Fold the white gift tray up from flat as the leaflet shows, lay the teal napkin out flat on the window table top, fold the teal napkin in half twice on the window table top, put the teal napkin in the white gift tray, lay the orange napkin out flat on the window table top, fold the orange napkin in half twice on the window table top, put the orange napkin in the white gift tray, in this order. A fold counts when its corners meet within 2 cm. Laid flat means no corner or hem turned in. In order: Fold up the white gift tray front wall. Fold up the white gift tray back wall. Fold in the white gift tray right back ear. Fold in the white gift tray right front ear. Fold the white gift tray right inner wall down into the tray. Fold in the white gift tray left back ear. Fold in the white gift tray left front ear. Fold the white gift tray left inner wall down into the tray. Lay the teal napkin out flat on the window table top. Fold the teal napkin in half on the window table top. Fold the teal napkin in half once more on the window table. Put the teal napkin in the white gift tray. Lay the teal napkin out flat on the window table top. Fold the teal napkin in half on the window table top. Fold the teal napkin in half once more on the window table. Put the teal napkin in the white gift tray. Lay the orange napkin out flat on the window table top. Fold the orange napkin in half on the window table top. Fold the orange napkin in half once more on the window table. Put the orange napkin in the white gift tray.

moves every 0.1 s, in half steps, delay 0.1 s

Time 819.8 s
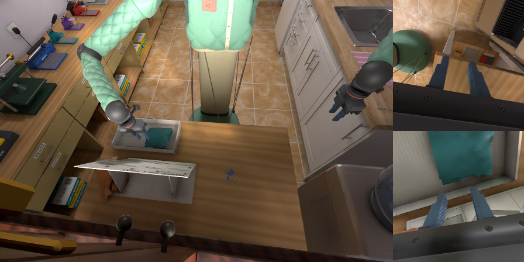C557 R425690367519598499598481490042e345642476 L635658368500600499492499400033e715572462

R564540496500502522500
R560544496501500518500
R548538498503500514500
R535528499503500510500
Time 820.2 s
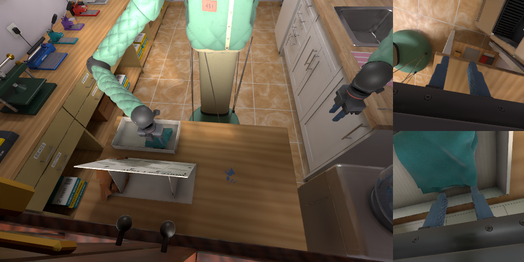C557 R439699366504600500599496489042e355653464 L635658368500600499492499400033e715572462

R516514502500500504500
hold
hold
hold
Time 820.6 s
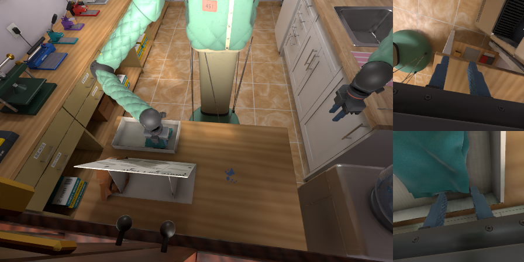C557 R442702366500600500599500489042e359656461 L635658368499600499492499400033e715572462

R499504502
R501510503
R501516503
R501520503
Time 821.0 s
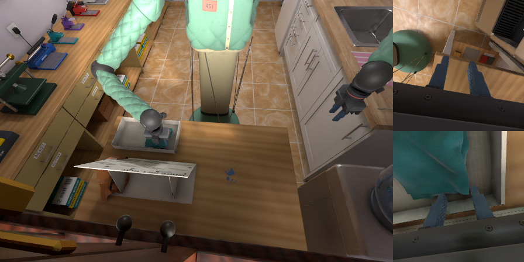C557 R443703366501600500599499489042e360657461 L635658368499600499492499400033e715572462

R501522503
R501520503
R501516503
R499510502
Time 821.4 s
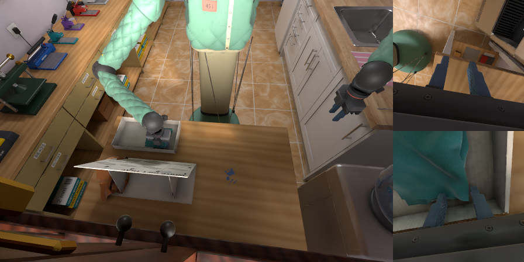C557 R443708366501600501599499489042e361658462 L635658368499600499492499400033e715572462

R499504502
hold
R499498502500500500491
hold
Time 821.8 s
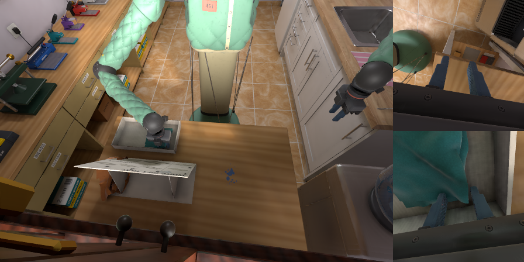C557 R443709366501600501599499489042e361659462 L635658368499600499492499400033e715572462

hold
hold
R499496502498500499492
hold
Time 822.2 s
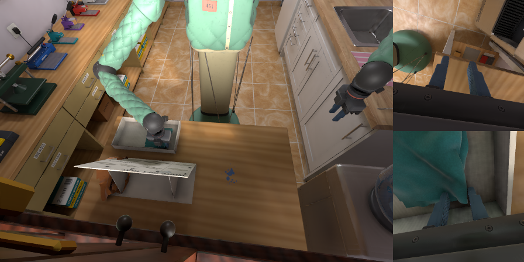C557 R443709366501600501599499489025e361659462 L635658368499600499492499400033e715572462

R498498504500500500500
hold
R497498501
hold
hold
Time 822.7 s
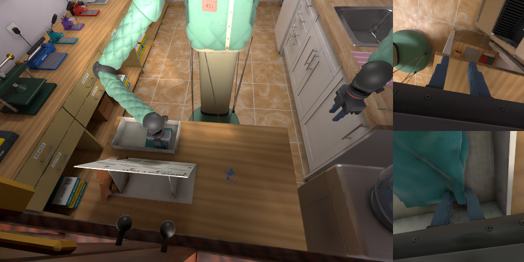C557 R443709366501600500599499489025e361659462 L635658368499600499492499400033e715572462

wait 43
R499498502500500500492
hold
hold
hold
R498498504500500500493
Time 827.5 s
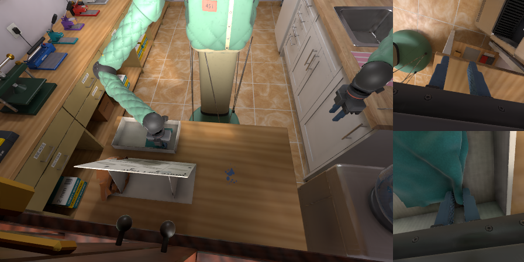C557 R443709366500600500599500489017e361659462 L635658368499600499492499400033e715572462

hold
R497498501500500500495
R499498502498500499495
hold
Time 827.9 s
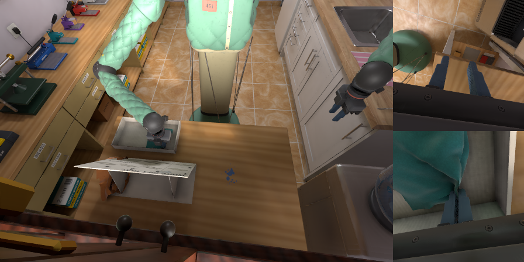C557 R443709366500600501599500489003e361659462 L635658368499600499492499400033e715572462

R498500504500500500500
hold
hold
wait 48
R497492503
